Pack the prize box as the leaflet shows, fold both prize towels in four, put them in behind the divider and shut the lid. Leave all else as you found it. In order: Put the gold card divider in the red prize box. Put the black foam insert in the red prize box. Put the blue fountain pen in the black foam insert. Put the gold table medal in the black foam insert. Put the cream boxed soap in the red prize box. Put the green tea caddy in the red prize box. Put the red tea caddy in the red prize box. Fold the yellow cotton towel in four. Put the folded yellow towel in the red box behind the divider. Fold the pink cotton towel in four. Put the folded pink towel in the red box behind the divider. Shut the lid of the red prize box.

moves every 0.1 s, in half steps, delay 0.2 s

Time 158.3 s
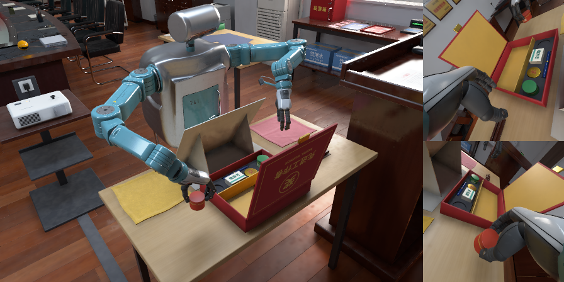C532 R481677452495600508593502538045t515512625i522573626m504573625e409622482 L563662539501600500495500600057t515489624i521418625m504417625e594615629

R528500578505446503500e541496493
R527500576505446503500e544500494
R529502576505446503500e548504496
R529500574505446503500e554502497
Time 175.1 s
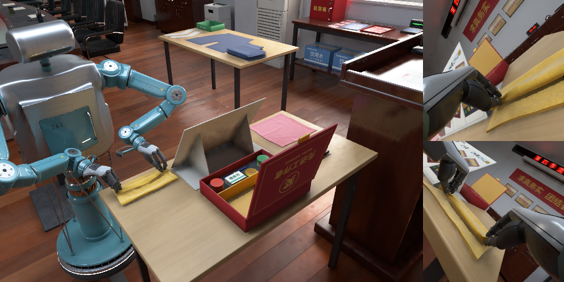C532 R395705496551582475573443463000t515539625i521553626m503551626e319656456 L436705525547582467432558546000t514463625i521450626m503449626e450651592

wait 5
Rt504534483i498478489m502490494 Lt505467484i497521489m501509494
Rt501513493i499496497m501504498 Lt503487494i499500499m501496498
Rt500489499i500513499m501516500 Lt501509499i500484500m501484500
Rt500482499i500518500m501519500 Lt501516500i500480499m501486499
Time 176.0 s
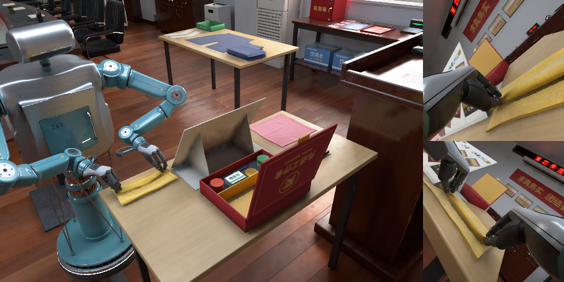C532 R395705496551582474574443463000t515540625i521555626m503552625e319656456 L436705525547582467432558546000t514463624i522449626m503447625e450651592

Rt500479500i500517499m501518500 Lt501520501i500481498m501483500
Rt500488500i500509499m501509500 Lt500511501i500490500m500491501
Rt500496500i500502499m500502500 Lt500503500
Rt500500501i500499500 Li500501500
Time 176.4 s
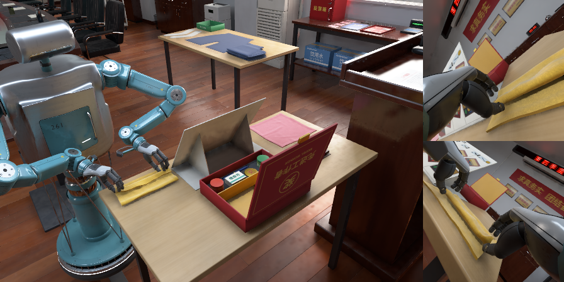C532 R395705496551582474574443463036t515521624i521573625m504573625e319656456 L436705525547582467432558546036t515479624i521427625m504428625e450651592

Lt500499500i500501500
Lm500501499
R494494503t500501500 L494496503
R483486509 L484488511e494512513
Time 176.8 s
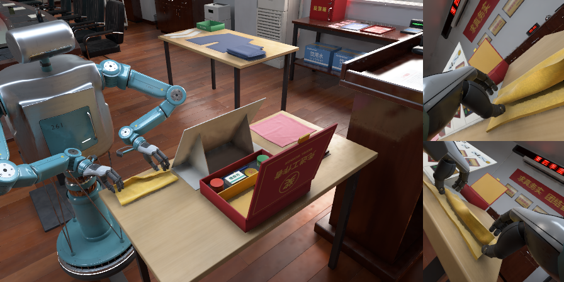C532 R395705496551582474574443463036t515521625i521572625m504572625e319656456 L436705525547582467432558546036t515479624i521428625m504428626e450651592

R474478513 L474480517e490518524
R474478513 L473474521e488518524
R483484507 L480478516e493512517
L491490508
